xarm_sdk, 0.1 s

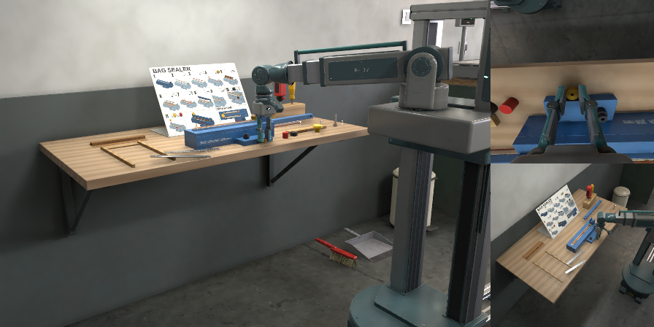R 296 -483 846, 0 0 -100, 100 0 0, 21. Base. Camera 1324 870 1227, -55 -79 -27, -82 57 -1
arm.set_servo_cartesian([295.9, -482.5, 845.5, 179.9, -0.2, 90.0])
arm.set_gripper_position(189)
base.move(0.0, 0.0, 0.0)

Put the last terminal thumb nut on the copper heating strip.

arm.set_servo_cartesian([295.8, -482.5, 859.7, 179.9, -0.2, 104.4])
arm.set_gripper_position(93)
base.move(-0.1, 0.0, 0.0)
